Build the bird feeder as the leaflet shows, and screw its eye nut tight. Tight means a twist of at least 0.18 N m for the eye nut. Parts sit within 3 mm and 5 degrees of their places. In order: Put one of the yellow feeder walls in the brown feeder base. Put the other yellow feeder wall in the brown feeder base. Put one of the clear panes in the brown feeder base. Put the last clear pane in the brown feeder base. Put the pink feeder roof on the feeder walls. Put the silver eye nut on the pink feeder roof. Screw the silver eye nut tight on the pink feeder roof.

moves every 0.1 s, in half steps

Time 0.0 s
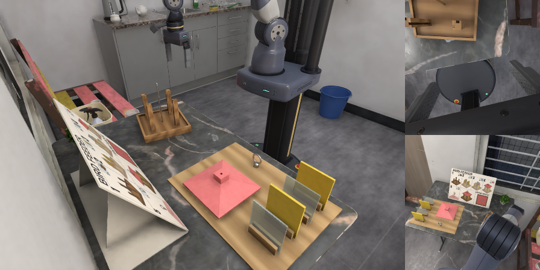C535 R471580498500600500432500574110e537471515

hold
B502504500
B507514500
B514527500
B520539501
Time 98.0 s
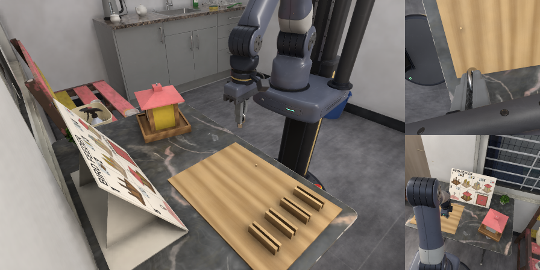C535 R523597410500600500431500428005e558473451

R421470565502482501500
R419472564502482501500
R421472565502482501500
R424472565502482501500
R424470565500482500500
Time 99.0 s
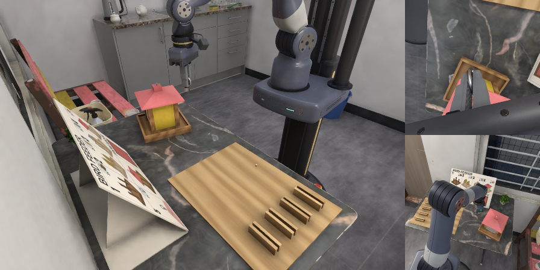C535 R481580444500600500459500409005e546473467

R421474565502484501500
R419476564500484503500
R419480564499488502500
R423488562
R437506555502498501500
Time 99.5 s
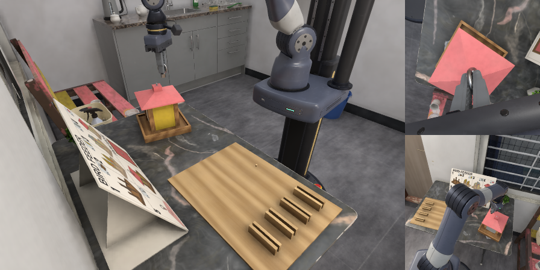C535 R459575461500600500470500405005e534479473

R453522544
R473530525
R491530508
R499520502
R502512501
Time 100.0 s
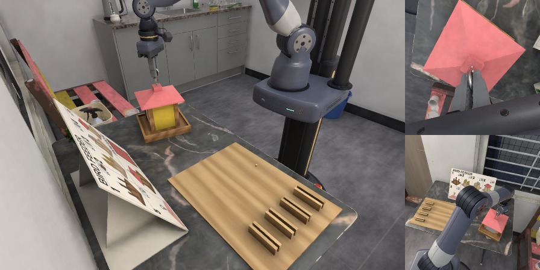C535 R452582467499600500471500404005e527484474

R502506501
R503504500
hold
hold
R502498501
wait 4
R503498500
hold
hold
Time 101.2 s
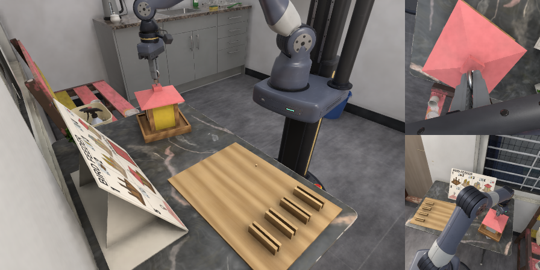C535 R452583467499600500471500404005e526484474

hold
R503500500
R502502501
R502502501
R502502501
R502502501
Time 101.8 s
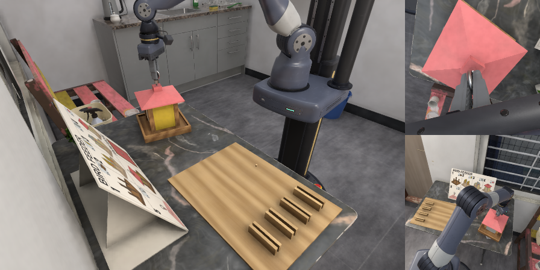C535 R452584467499600500471500404005e526484474

hold
hold
R502500501
hold
R502502501
hold
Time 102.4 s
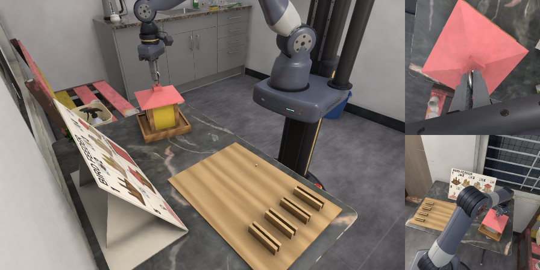C535 R452584467499600500471500404005e526484474

R500502500
hold
hold
R502498501
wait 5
R500498500500502500500
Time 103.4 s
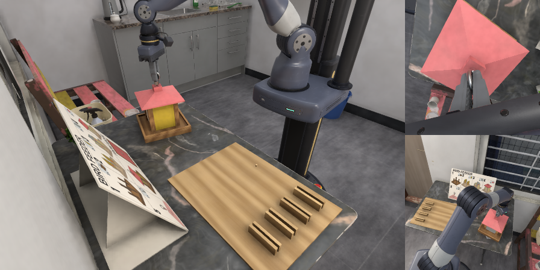C535 R452585467499600500471500404005e526484474

R500500500500518500500
R500502500500538500500
R500504500500562500500
R500504500500582500500
R500502500500592500500
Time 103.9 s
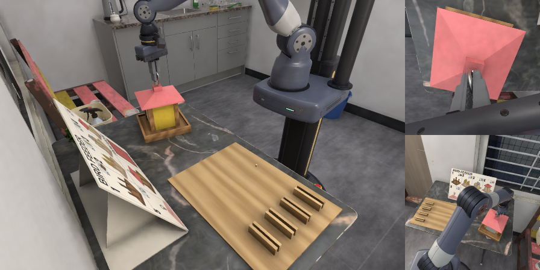C535 R452585467500600501433500426005e525485474

R500502500500594500500
R500502500500594500500
R500502500499594502500
R500502500499594502500
R500504500500594500500
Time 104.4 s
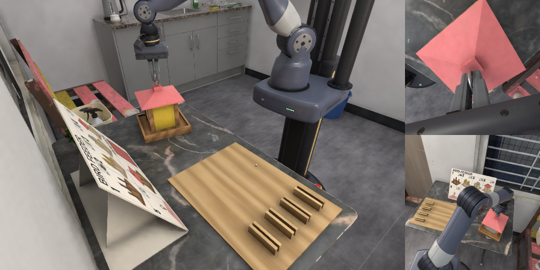C535 R452585467500600501400500503005e525485474

R500502500500594500500
R500502500499594502500
R500502500499594502500
R500502500500594500500
R500502500499594502500
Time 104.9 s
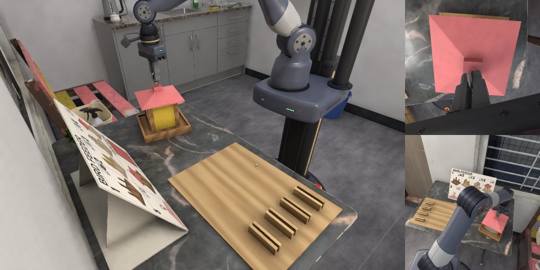C535 R452585467501600500438500579005e525485474

R500502500499594502500
R500502500500592500500
R500502500499592502500
R500502500499594502500
R500502500500594500500
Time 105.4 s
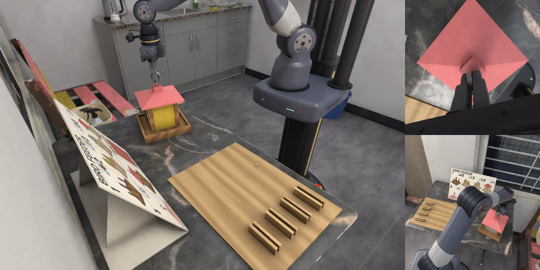C535 R452585467500600500521500598005e525485474

R500502500500594500500
R500502500500594503500
R500502500500594503500
R500502500500594500500
R500502500500592500500
